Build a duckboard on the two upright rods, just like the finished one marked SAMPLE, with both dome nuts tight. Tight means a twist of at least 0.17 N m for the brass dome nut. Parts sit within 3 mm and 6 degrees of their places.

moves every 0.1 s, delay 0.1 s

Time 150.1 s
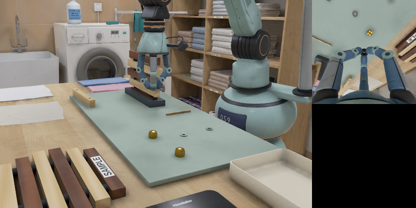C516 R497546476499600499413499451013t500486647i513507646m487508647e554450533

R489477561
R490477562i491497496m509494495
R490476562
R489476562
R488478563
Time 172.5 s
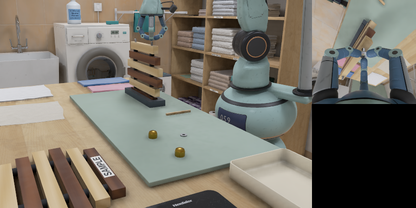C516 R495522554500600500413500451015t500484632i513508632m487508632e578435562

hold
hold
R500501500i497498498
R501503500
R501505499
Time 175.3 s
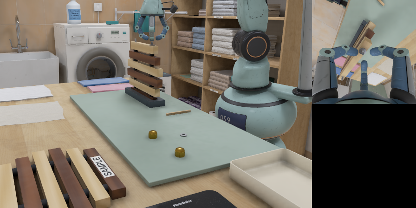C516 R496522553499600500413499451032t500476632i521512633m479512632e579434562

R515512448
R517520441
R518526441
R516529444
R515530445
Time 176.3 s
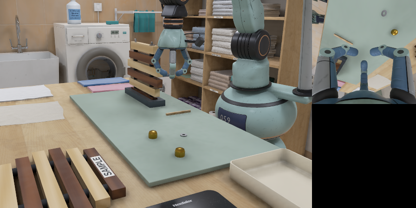C516 R513548494499600501413500451032t500476632i521512633m479512632e567440547

R514540449
R512539455
R509537466
R506532478
R503524490
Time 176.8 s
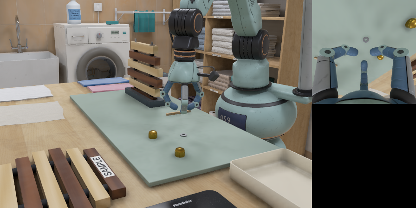C516 R519568471500600501413500451032t500476632i521512633m479512632e559451528

R500516498
R499508501
hold
hold
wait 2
R500511500
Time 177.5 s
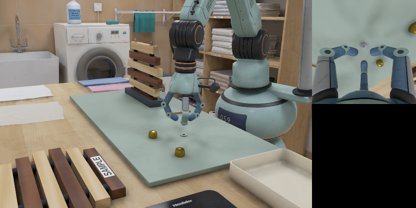C516 R520574469499600500413500451032t500476632i521512633m479512632e556454523

R501521499500501499500
R501523499
R500519499
R500514500
R500509500
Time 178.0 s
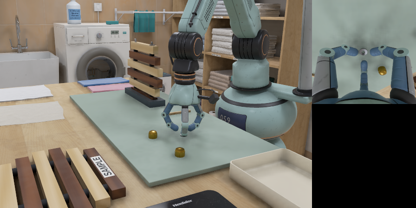C516 R520583469500600500413501451032t500476632i521512633m479512632e554458520

R500504500
hold
hold
Rt500506501i496498501m503498501
hold
Rm504498500
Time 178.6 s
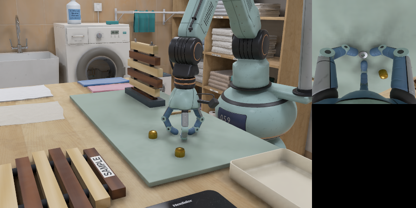C516 R520585469500600500413500451030t500478632i520511632m480512632e553459519

Rt500503500i496497500m504497500
Rt500503500i496497500m504497500
Rt500503500i496497500m504498500
Rt500503500i496498500m504498500
Rt500499500i500501500m500500501
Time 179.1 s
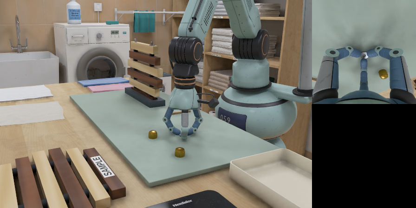C516 R520585469500600500413500451015t500485633i514507633m486508633e553459519

Rt500501499i497499498m503499498
R500500500t500502498i495498497m504498497
R501492501
R501482502
R498471507i496498498
R495464514
R491459523
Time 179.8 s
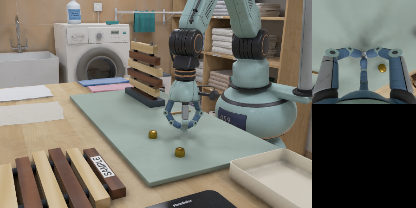C516 R520578470500600500413500451015t500485632i513507632m486508632e555455523

R488455531
R486455539
R484456545
R482459549
R482462550
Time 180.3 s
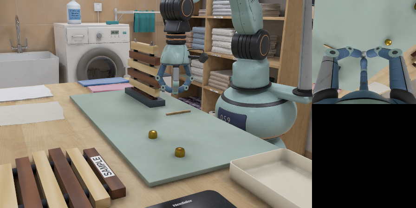C516 R513554488500600499413500451015t500485632i513507632m486508632e563443541

R482464551
R482464552
R482465555
R482468556
R481470557
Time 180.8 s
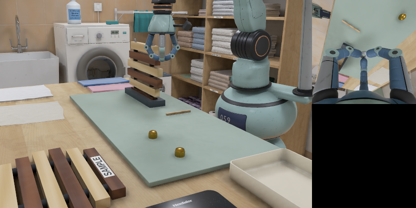C516 R503534516500600499413500451015t500485632i513507632m486508632e572436556

R480473557
R480474558
R481475559
R480477560
R478480562
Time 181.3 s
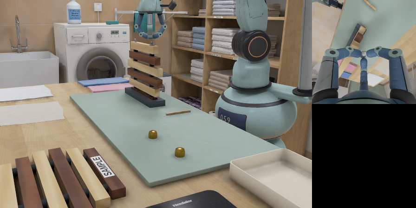C516 R493519547500600499413500451015t500485632i513507632m486508632e576435561

R477483562
R477487561
R477496558
R479507554
R486519537
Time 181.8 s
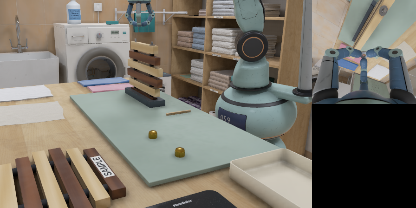C516 R481511580500600499413500451015t500485632i513507632m486508632e566437565

R493527520
R497524508501500501500
R499517502
R500508500
R500503500
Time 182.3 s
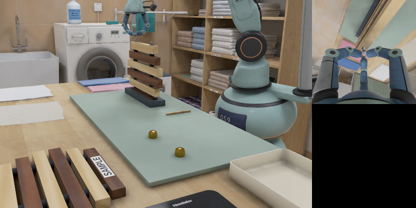C516 R477521590500600500413500451015t500485632i513507632m486508632e559439569

hold
hold
hold
R500502499i496497497
R501503499
R501505499
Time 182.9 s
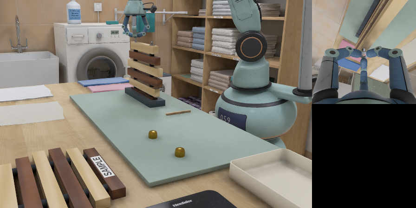C516 R477523590500600500413500451015t500485632i513507632m486508632e559439569

R500506500
R499506500
R499505500
hold
hold
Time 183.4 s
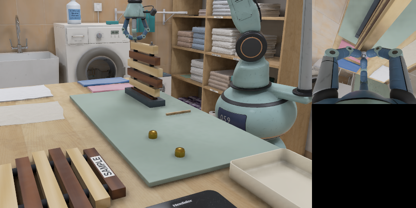C516 R477525590500600500413500451015t500485632i513507632m486508632e558440569

hold
R500503500
R500507500t500501499i497498497m503499498
Rt500501500i499499499m501500500
Rt500499500i501501500m499501500
Rt500497500i503502500m497502500
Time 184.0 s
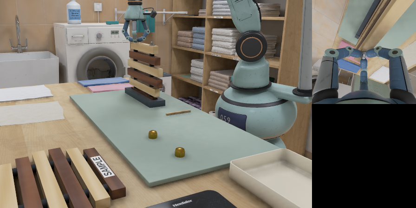C516 R477527590500600500413500451015t500484632i513507632m486508632e558440569

Rt500494500i505503500m495503500
Rt500493500i507504500m494504500
hold
Ri503502501
hold
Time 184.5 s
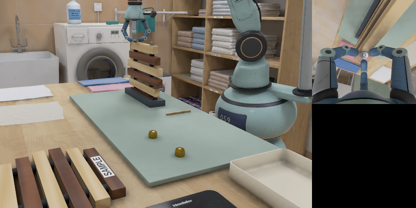C516 R477527590500600500413500451029t500477632i520511632m480511632e558440569

hold
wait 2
R500488500500499500500
R501476496500497500500t500496501i503502500m497502501
R503475479500493500500
R505483461500488500500
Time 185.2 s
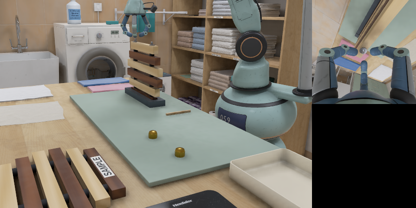C516 R478521588500600500414500449035t500474633i522512633m478513632e560439568

R507494446500482500500
R509504440500477499500
R510511438500472499500
R510514438499469500500
R509517438499467500500
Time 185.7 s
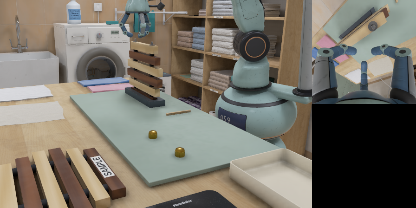C516 R482521558500600501443501418039t500472633i524513633m477514633e566437562

R509518439499465500500
R509519439499463499500
R510520439499462499500
R511522440499462500500
R510523441498462500500
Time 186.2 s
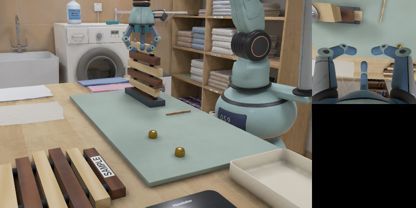C516 R488531525500600501507501400039t500472633i524513633m477514633e564439555

R510525441499462499500
R509527441499462500500
R508529442499464500500
R509529443499466500500
R509532445499468500500
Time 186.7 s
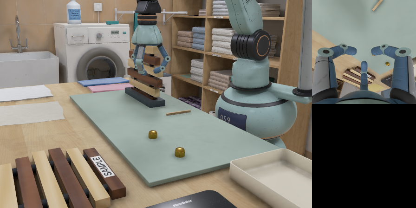C516 R493545493500600501569501428039t500472633i524513633m477514633e556445542

R509535448499471500500
R507538453499475500500
R505539460499480500500
R503536472498486500500
R502532484499491500500
